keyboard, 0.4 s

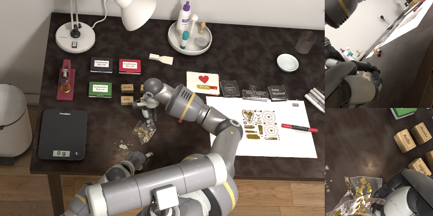R 135 1550 974, 23 80 -55, -31 60 74, 0, tips 12 37 103, 17 46 105, 3 46 104, -11 43 102, -23 44 92. L 119 1587 823, 21 93 31, -51 38 -78, 0, tips 27 -65 80, 25 -92 102, 5 -33 54, -8 -32 50, -18 -32 46. Camera 2360, 10 82 56, 99 -12 0

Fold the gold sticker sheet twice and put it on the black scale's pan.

R> a10 f17 w9 k3 l2
